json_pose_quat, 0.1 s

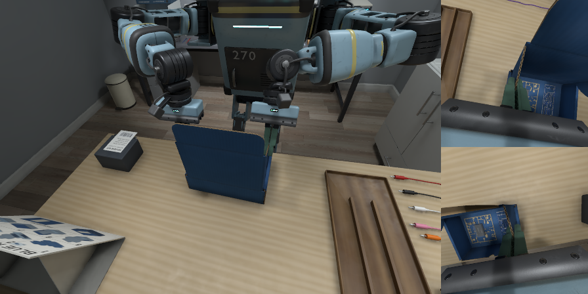R 567 -122 196, 13 1 -99, 5 -100 0, 2. L 556 111 197, 51 -1 -86, -2 -100 0, 2. Base. Camera 962 130 602, -67 -25 -70, -29 96 -7
{"right": {"position": [0.567, -0.122, 0.196], "rotation": [0.001, -0.998, -0.024, -0.063], "gripper": 0.002}, "left": {"position": [0.556, 0.111, 0.197], "rotation": [0.003, 0.965, -0.007, 0.263], "gripper": 0.002}, "base": [0.000, 0.000, 0.000]}

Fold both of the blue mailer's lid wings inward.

{"right": {"position": [0.558, -0.116, 0.192], "rotation": [-0.006, -0.994, 0.038, -0.100], "gripper": 0.003}, "left": {"position": [0.547, 0.104, 0.193], "rotation": [-0.017, 0.954, 0.054, 0.295], "gripper": 0.003}}
